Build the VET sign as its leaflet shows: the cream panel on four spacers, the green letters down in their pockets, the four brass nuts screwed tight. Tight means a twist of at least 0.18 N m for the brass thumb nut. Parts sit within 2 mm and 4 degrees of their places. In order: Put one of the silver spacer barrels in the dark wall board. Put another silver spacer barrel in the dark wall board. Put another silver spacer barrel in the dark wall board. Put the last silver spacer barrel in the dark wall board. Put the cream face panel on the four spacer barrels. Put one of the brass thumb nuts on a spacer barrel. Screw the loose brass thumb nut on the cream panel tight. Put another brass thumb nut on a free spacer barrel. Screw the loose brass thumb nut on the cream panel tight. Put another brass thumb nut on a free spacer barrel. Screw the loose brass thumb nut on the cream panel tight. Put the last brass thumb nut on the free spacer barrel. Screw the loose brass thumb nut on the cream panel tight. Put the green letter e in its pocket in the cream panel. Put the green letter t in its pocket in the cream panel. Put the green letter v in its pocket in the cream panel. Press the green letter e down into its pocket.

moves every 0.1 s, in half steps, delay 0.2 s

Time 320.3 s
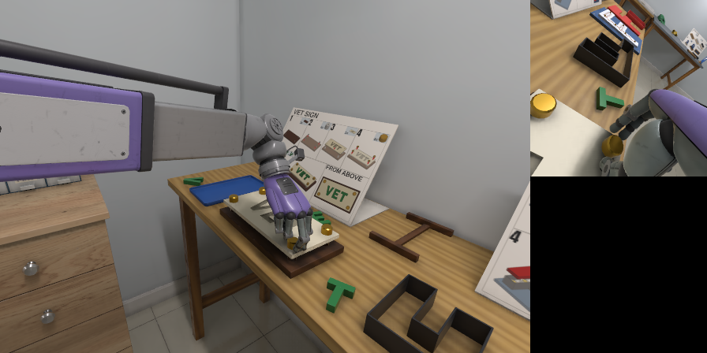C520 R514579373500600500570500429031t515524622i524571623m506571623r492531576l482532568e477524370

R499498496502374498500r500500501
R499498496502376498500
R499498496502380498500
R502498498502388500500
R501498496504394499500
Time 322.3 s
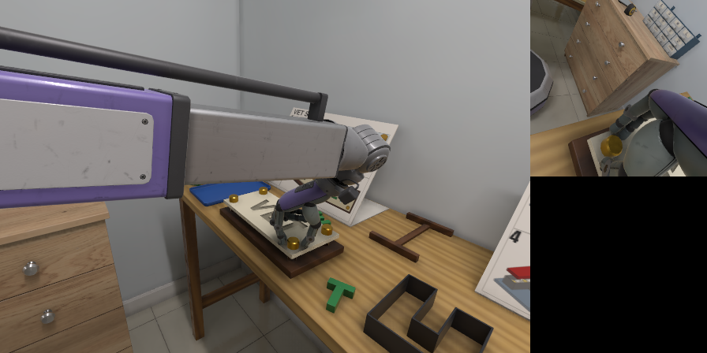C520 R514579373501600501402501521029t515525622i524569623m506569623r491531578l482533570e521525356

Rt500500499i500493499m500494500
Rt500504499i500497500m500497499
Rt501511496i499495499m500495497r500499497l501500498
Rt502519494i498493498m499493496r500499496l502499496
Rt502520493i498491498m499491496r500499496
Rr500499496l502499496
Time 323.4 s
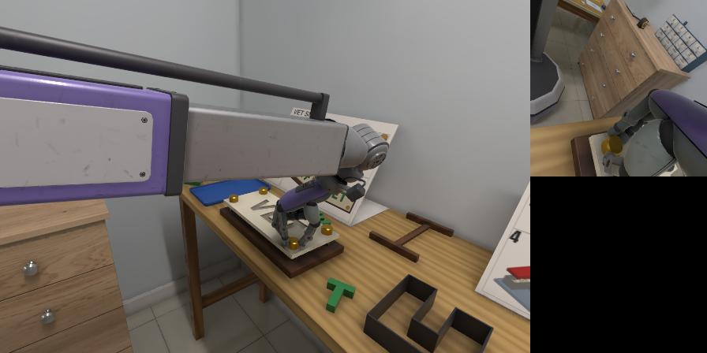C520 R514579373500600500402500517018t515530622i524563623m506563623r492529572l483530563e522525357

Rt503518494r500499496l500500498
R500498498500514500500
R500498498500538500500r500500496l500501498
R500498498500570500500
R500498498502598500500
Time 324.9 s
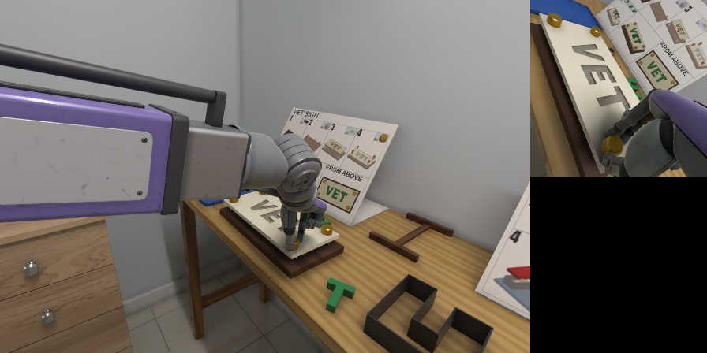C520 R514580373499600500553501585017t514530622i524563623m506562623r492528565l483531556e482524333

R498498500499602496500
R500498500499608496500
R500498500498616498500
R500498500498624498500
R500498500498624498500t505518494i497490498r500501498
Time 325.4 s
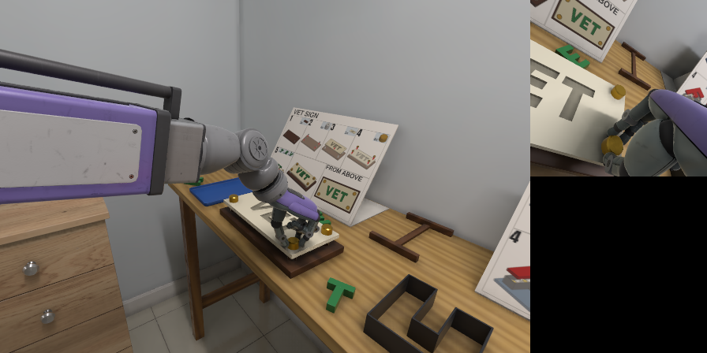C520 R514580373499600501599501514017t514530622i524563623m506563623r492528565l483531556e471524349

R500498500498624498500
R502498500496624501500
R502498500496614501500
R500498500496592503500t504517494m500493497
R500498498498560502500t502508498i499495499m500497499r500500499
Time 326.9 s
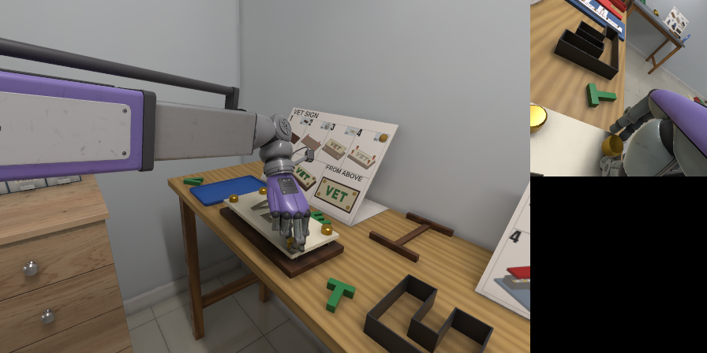C520 R514580373500600500531500405033t515524622i523573623m506571623r492529570l482531561e486525378

Rr500502504l500501507
R499498496500486500500t500501500r500501503l500501505
R499498496500462500500r500501503
R499498496500430500500
R500498498500404498500
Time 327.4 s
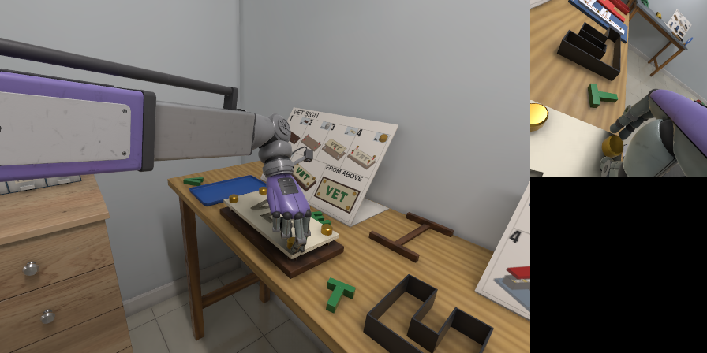C520 R514580373500600500541500409031t515524622i523571623m507571623r491531577l482532569e484525377

R500498498502386498500l500501501
R499498496502380498500
R499498496502378500500
R499498496502380500500
R499496496502382498500
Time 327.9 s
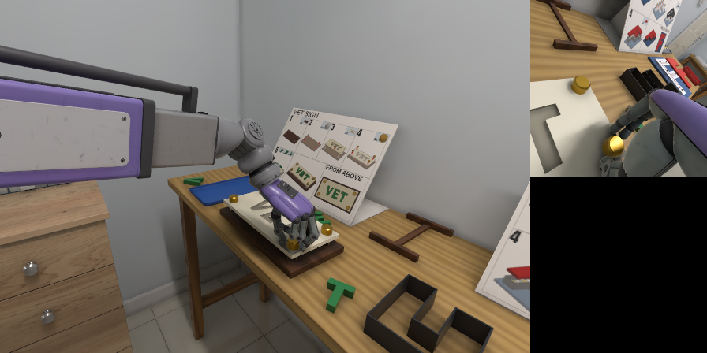C520 R514580373499600500597501476031t515525622i523571623m507571623r491531578l482532570e471524357

R499496496502388498500
R501498496502392500500
R504498497504396499500
R504498497504396499500
R502498498504392499500
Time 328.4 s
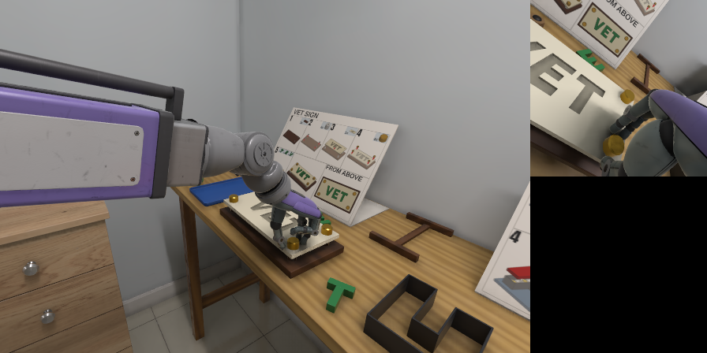C520 R514580373500600499571501570031t515525622i523571623m507571623r491531578l482532570e476524337

R502498498502384502500
R502496500502380502500
R502496500502380502500
R502498500502378502500
R502498498501380504500
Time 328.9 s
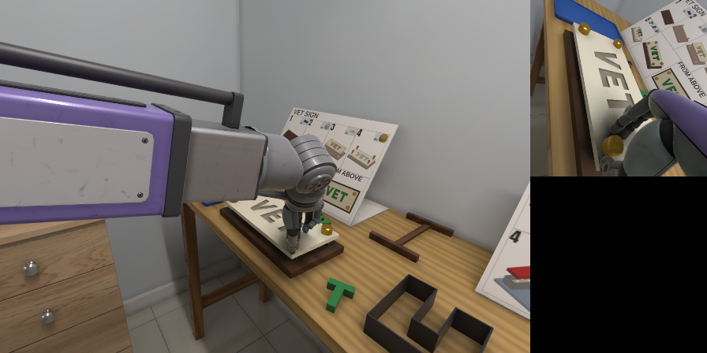C520 R514580373502600499491501600031t515525622i523571623m507571623r491531578l482532570e498524332

R502498498499380504500
R502498498498380502500
R502498498498380502500
R500498498498382502500
R500496500498398502500
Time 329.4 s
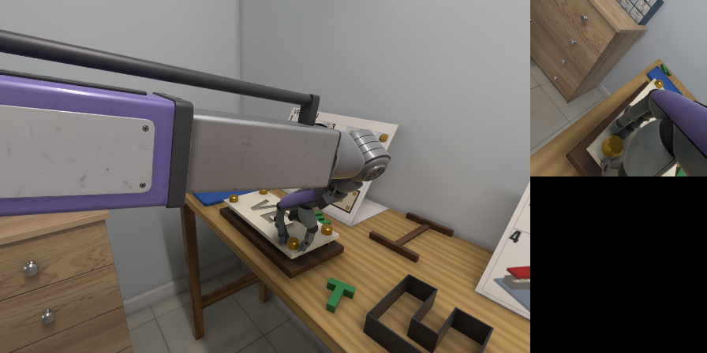C520 R514580373502600501411501546031t515525622i523571623m507571623r491531578l482532570e519525349

R500496500498422502500t500502500i500495500m500498500
R500498498498456502500t500505500i500492500m500495500
Ri500491499m500495500
R500498498498496500500t500505500i500492499m500495500
Rt500499500i500498500m500495500
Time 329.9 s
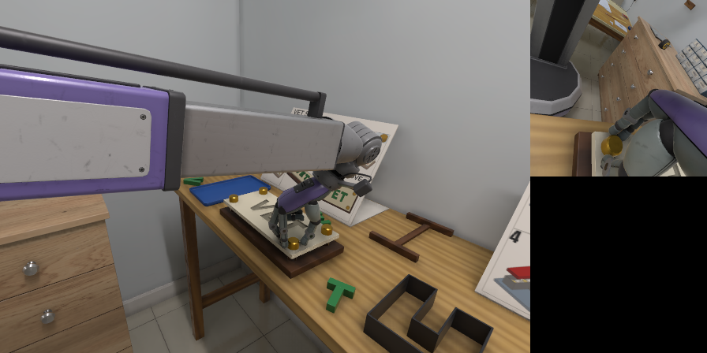C520 R514580373500600501400500492023t515528622i523565623m507567623r491531578l482532570e522525363

Rt500499500m500495500
Rt500504499i500497499m500498499
Rt501512497i499493499m499495498r500499497l501500499
Rt501518494i499490498m499492496r500499496l501499496
Rt501513496i499492498m499493497r500499496l502499496
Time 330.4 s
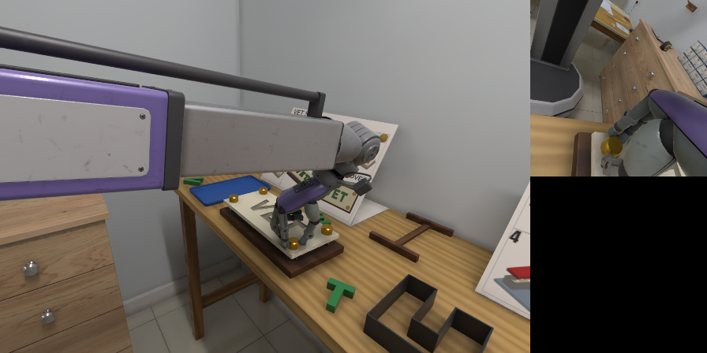C520 R514579373500600500400500492020t515529622i524564623m507564623r491531578l482532570e522525363

Rr500499496l502499496
Rt501513496i498492498m500493497r500499496l502500496
R500498498500514500500t501516495i498491498m500492497r500499496l501499496
R500498498500538500500t501514495m500493497r500499496l501499496
R500498498500570500500i498492498r500499496l500499496
R500498498502598500500t502515495i498491498m500492497r500499496
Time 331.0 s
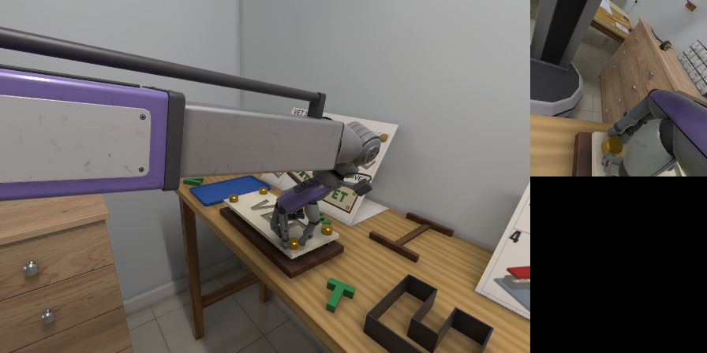C520 R514580373500600500400500498018t515530622i524563623m506564623r492529572l484531562e522525361

R500498498502616500500t502517494i498490498r500499496l500500498
R500498498502624500500m500491497r500500496l500501498
R500498498502624500500t502518494r500500496
R500496498502626500500
R500498498502624498500
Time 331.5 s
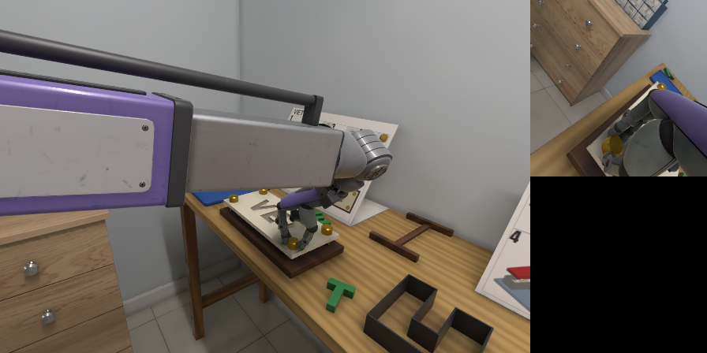C520 R514580373500600499434500575018t515530622i524562623m507563623r492528567l483531557e512525339

R500498498502624498500m499492497r500501497
R500498498500622498500
R499498496500620498500
R499498496500614498500
R499498496499608496500
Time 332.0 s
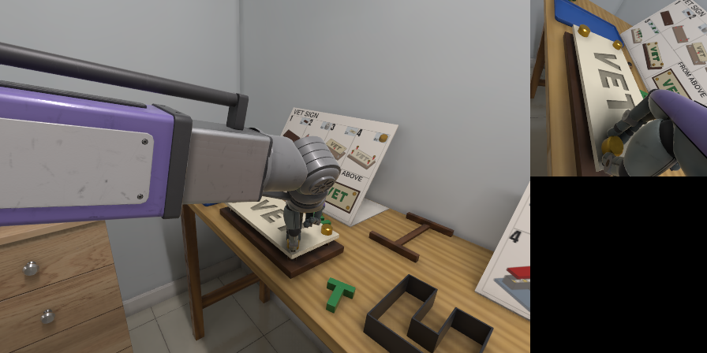C520 R514580373499600499531501595017t515530622i524562623m506563623r492529564l483531556e487524332

R498498498500604498500
R498498498500606498500
R500498498500610498500
R500498498497616496500
R500498498496622499500
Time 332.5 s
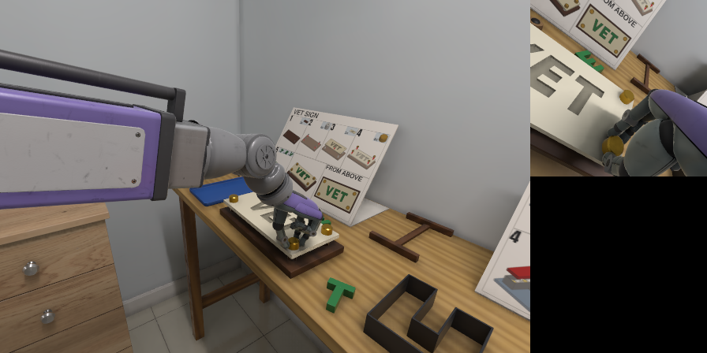C520 R514580373498600501594501533017t514530622i524562623m506564623r492529564l483531556e472524344

R500498498496624499500
R500498498498626500500
R500496498498610500500
R500496498496588501500t503516494m500493497
R500496498496556501500t501507498i499496499m500497499r500500499
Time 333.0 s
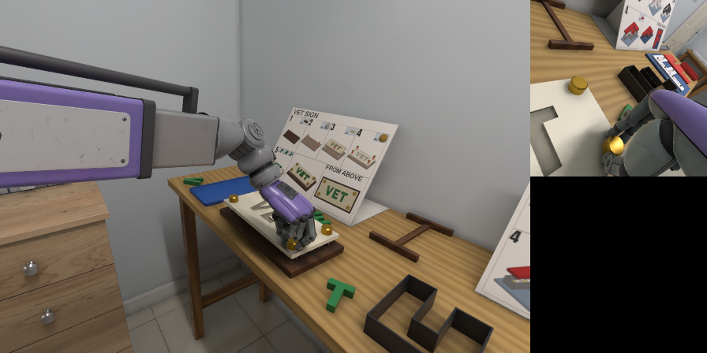C520 R514580373501600502572501431017t514530622i524562623m506563623r492529564l483531556e476525369

Rt501500500i500501500m500501500r500500501l499500500
R500496498498508502500t501499500r499500500l499500500
Ri500501500r500500499l501500500
R500498498t501499500i500501500m500501500r500500499l501500500
Rt500498500i500502500m500502500
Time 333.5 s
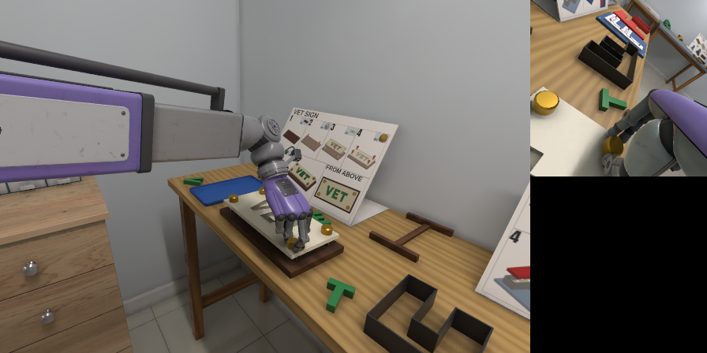C520 R514580373500600500553500415021t514528622i524564623m506565623r492529564l482531556e481525375

Rt500495500i499507500m500506500r500500502l500500502
Ri499508500r500501507l500500505
Rt501498500i500505500m500503500r499501506l500500510
Rl500500506
Rr499501507l499501505
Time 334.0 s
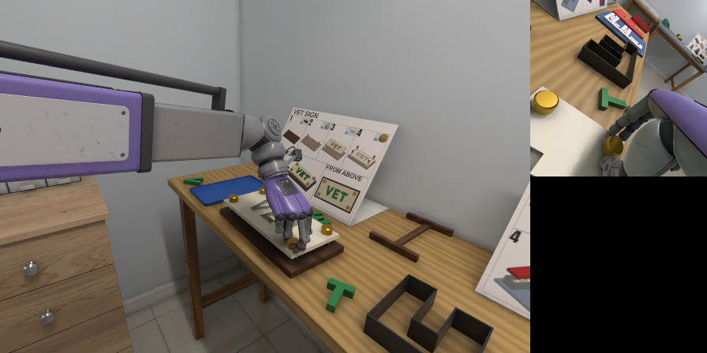C520 R514580373500600500553500415032t514524622i523571623m506571623r492529568l483531559e481525375

Ri500499500r500501506l500501505
Rl500502504
Rr500501503l500501505
hold
R500498498500492500500
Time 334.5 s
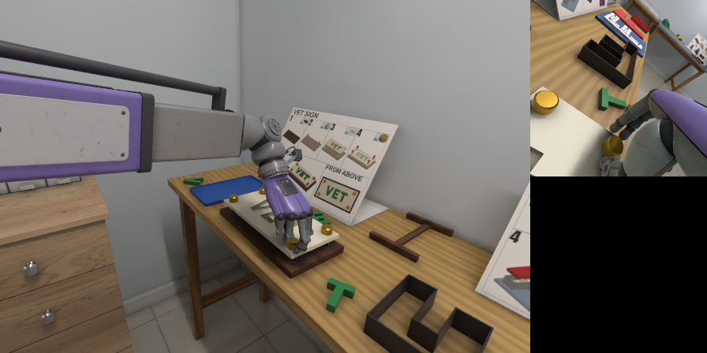C520 R514580373500600500553500415031t515524622i524570623m506571623r492531578l482532569e481525375

R500498498502470500500
R497498496502442500500
R499498496500412498500
R499498496500390498500
R499498496500382498500
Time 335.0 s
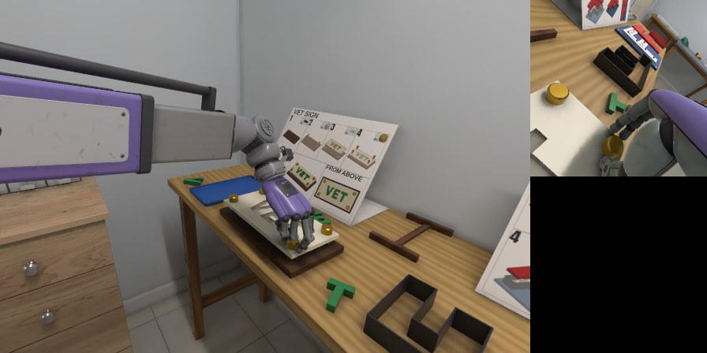C520 R514580373500600500578500438031t515524622i524570623m506571623r491531578l482532570e475525367

R497498496502378500500
R498496498502382500500
R500496498502388500500
R502496498504406497500
R503498495504426497500t500503500i500496500m500497500
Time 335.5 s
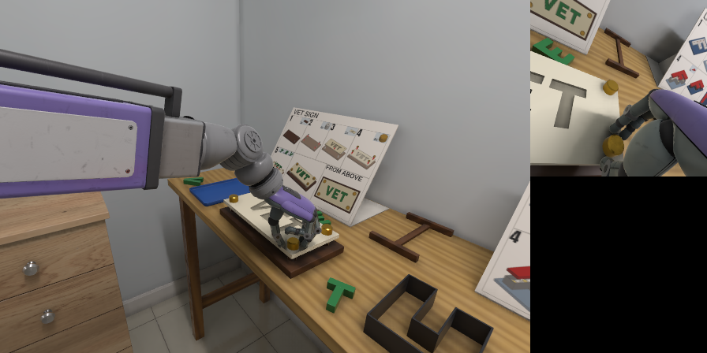C520 R513580373499600499595501531031t515524622i524570623m506571623r491531578l482532570e472524344

R502498498504458499500t500506500i500493500m500495500
R502498498i500493500m500495500
R500498498502496500500t500505500i500493499m500495500
Rt500500499m500495500
R500498498500500500500t501509497i499495499m500496498r500500499
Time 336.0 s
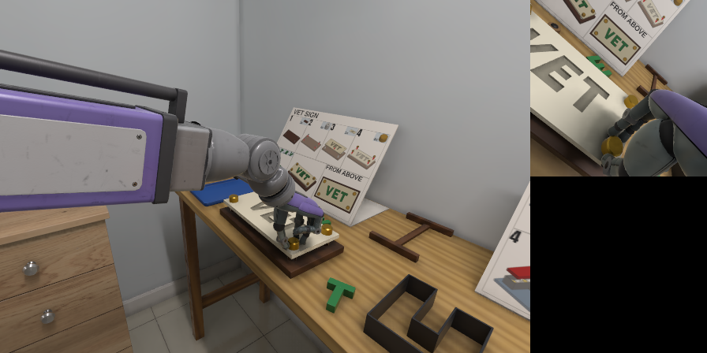C520 R514579373501600500579499561021t515528623i524564623m506565623r491531578l482532570e476524336

Rt502524491i498488497m500490495r500499496l501499497
R500498498t504536483i497481495m500484492l502499496
Rt503530486i497484495m500486494r500499496
Ri497484495m499486494r500499496l502500496
Rt503527488i497486496m499487495r500499496l501499496
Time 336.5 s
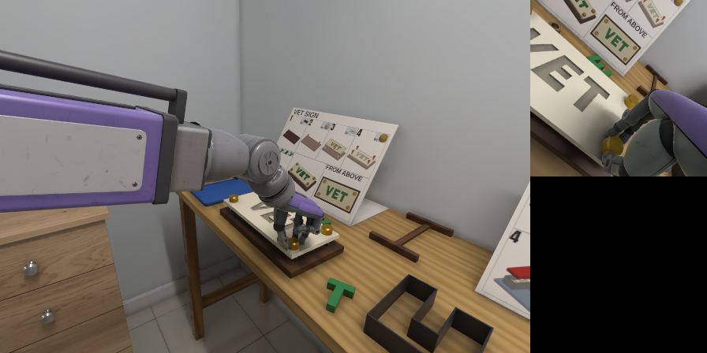C520 R514580373501600500579499561017t515530622i524561623m507563622r492530575l483531567e476524336

Rt503525489i498487496m499489495r500499496
R502498498500508500500t502523491i498488497m500490496r500499496l501499496
R500498498500542502500t502520492i498489497m499491496r500499496l501500496
R500498498500578502500t502518493i498491498m499492497r500499496
R500498498500604500500r500499496l500500498
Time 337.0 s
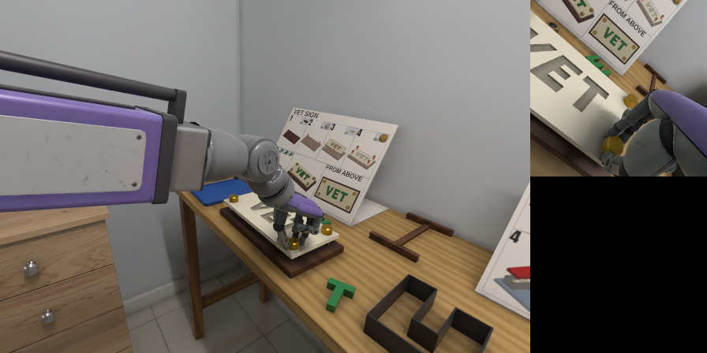C520 R514580373500600500585500553017t515530622i525562623m506564622r492529570l484530560e474524338

R500498498500612498500t503516495i498492498m500492497l500500499
R502496498500582498500t502506498i499497499m500497499r500500499
R502496498498540498500t502500500i500501500m501500500r500501502l500500501
Rt503500500m500501500
R499498496t503500500m500501500
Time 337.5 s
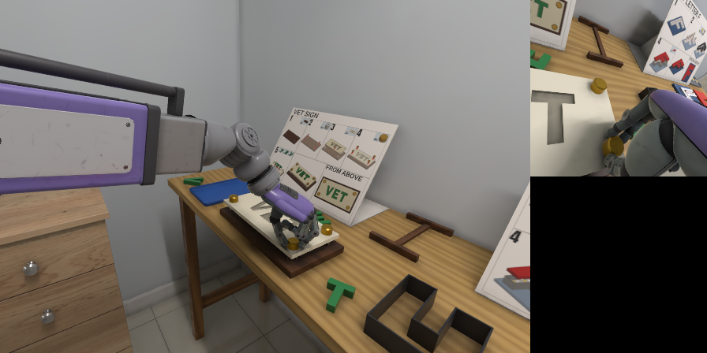C520 R514580373501600501599499486019t511529622i525562623m506565623r492528568l483530558e470524354

Rt502500500i500501500m500501500
Rt501499499i500502500m500502499
Rt501495500i499507500m500506500r500500502l500500502
Rt501495500i499509500r500501503l500501505
Rt501497501i499506500r499502506l499501507
Ri499501500m500500501r499502506l499501507
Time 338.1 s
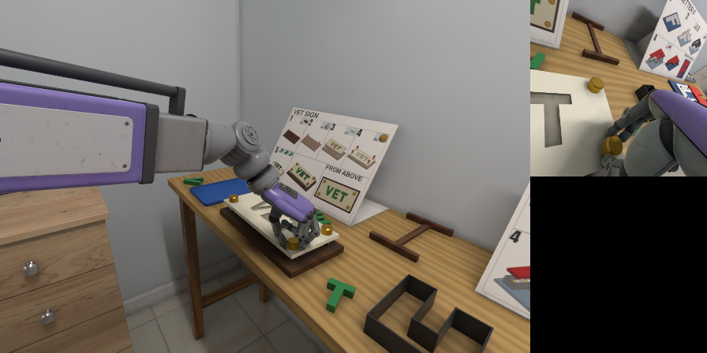C520 R514580373501600500599499486028t514526622i525568623m506569623r492529570l483530560e470524354

Rm500499500r500501503l500501503
Rr500501502l500501502
Rt500501500r500500502l500501502
Rl500501504
hold
R500498498500484500500
R500500498500444502500
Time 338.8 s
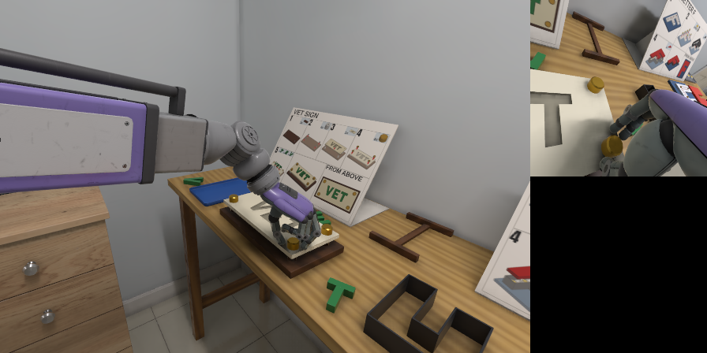C520 R514580373501600500599499486031t515524622i524571623m506570623r491531578l482532569e470524354

R500500498500408502500
R499498496502392502500
R502496498502398500500t500503500i500497500m500498500
R504496497504434497500t500506500i500493500m500495500
hold
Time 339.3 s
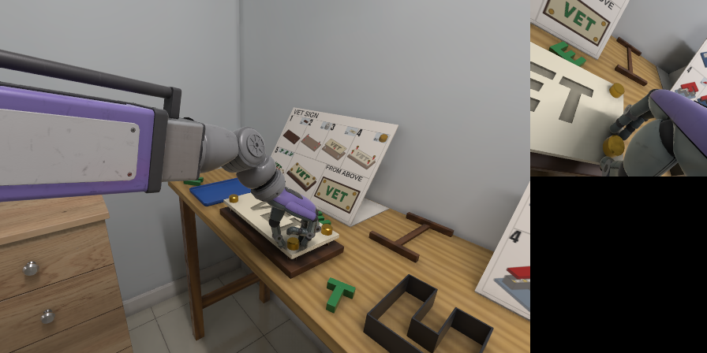C520 R513580373499600499590501544031t515525622i524571623m506570623r491531579l482532570e474524339

Rt500506499i500493499m500495500
Rt500500499m500495500
Rt500502499i500499500m500497500
R500498498t502518494i499491498m500493497r500500497l500500499
Rt504534485i497483495m499486493r500499496l501499497
